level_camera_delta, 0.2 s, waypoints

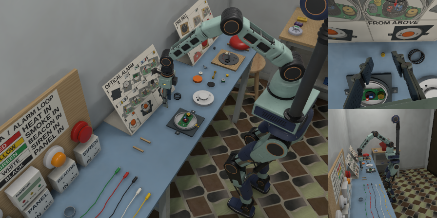R 12 1190 1233, 0 100 0, 32 0 95, 51. Base. Camera 2046, 0 71 70, 100 1 0

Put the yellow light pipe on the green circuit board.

R501514501500500500473
